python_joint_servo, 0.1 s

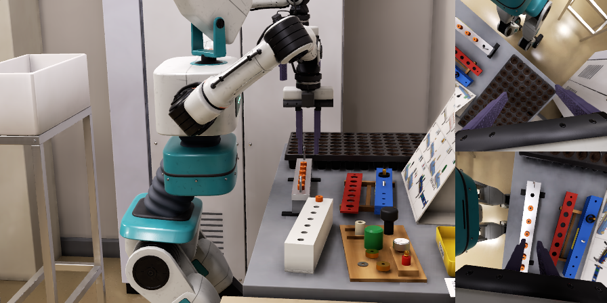R joints 130 25 -107 117 -57 76 -4, 334 -63 138, 0 1 -100, 100 -7 0, 30. L joints 7 132 15 110 -43 93 -111, 322 356 261, 0 0 -100, -70 71 0, 128. Torso joints 273. Base. Camera 252 -1898 615, -7 96 -25, 100 7 -3
right.servo_j([2.262, 0.431, -1.874, 2.038, -0.999, 1.322, -0.062])
right.gripper.move(0.030)
left.servo_j([0.118, 2.299, 0.258, 1.923, -0.755, 1.623, -1.932])
left.gripper.move(0.128)
torso.move(0.273)
base.move(0.000, 0.000, 0.000)

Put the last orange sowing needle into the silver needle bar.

right.servo_j([2.284, 0.629, -1.918, 2.118, -1.031, 1.385, -0.165])
left.servo_j([0.118, 2.300, 0.258, 1.925, -0.755, 1.623, -1.931])
